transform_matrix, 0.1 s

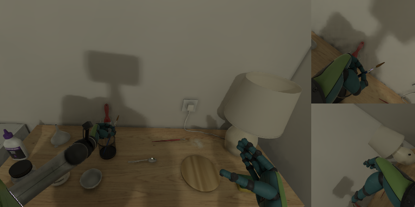R 499 -122 350, -2 98 17, 99 0 14, 96, tips 15 -12 123, 21 106 124, 4 106 125, -13 107 122, -28 104 102. L 450 359 138, 93 -14 -34, -13 -99 6, 0, tips 18 -35 106, 19 -53 108, 7 -45 62, -10 -43 56, -22 -42 51. Camera 162 -132 662, 63 55 -55, 69 -72 8
right matrix: -0.140 0.990 -0.021 0.499 -0.175 -0.004 0.985 -0.122 0.975 0.142 0.174 0.350; gripper: 0.096; thumb: 0.015 -0.012 0.123; index: 0.021 0.106 0.124; middle: 0.004 0.106 0.125; ring: -0.013 0.107 0.122; little: -0.028 0.104 0.102
left matrix: 0.349 -0.129 0.928 0.450 0.011 -0.990 -0.142 0.359 0.937 0.060 -0.344 0.138; gripper: 0.000; thumb: 0.018 -0.035 0.106; index: 0.019 -0.053 0.108; middle: 0.007 -0.045 0.062; ring: -0.010 -0.043 0.056; little: -0.022 -0.042 0.051

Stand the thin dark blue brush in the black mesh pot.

left matrix: 0.351 -0.129 0.928 0.450 0.011 -0.990 -0.142 0.359 0.936 0.060 -0.346 0.138; thumb: 0.019 -0.040 0.104; index: 0.020 -0.046 0.104; little: -0.021 -0.042 0.051
